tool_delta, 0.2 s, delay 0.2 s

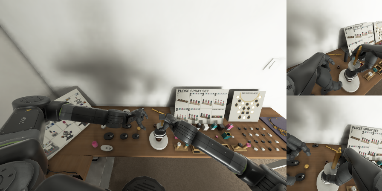R 116 528 321, -40 90 16, 38 0 92, 29, tips 17 14 125, 15 72 125, 7 45 63, -10 43 56, -22 41 51. L 14 501 322, 53 84 -10, -19 0 -98, 41, tips 15 -8 124, 15 -85 126, 6 -43 75, -10 -40 66, -22 -39 59. Base. Head 15 42. Camera 1495, 0 66 75, 100 0 0

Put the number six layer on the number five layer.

R478500546500500500485t499521496i502480495m500500500r500500500l500500500 L500500500500500500499t500500500i500500500m500500500r500500500l500500500 B500500500 E501500
